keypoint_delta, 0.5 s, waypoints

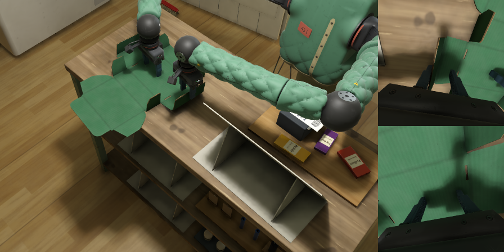R -138 1203 1145, 0 100 0, -61 0 79, 74. L 2 1146 974, 0 100 1, -63 -1 78, 42. Camera 1218, 0 81 58, 100 -1 0

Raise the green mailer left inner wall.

R500512500503499496497499503 L499519502448463563457509553
